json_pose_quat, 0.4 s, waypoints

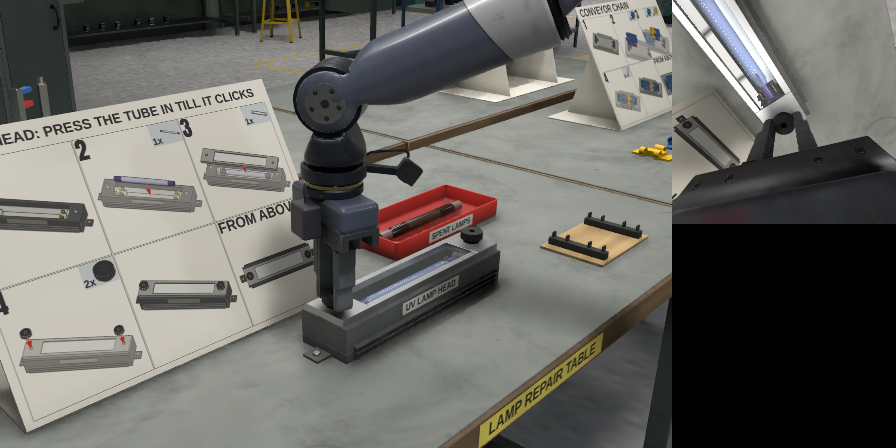R 605 -77 921, 0 0 -100, -56 83 0, 29. Base. Camera 548 700 1316, 7 -93 -37, -100 -7 0
{"arm": {"position": [0.605, -0.077, 0.921], "rotation": [0.001, 0.292, -0.957, -0.001], "gripper": 0.029}, "base": [0.000, 0.000, 0.000]}

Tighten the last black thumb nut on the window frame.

{"arm": {"position": [0.604, -0.077, 0.922], "rotation": [0.000, -0.138, -0.990, -0.001], "gripper": 0.000}}
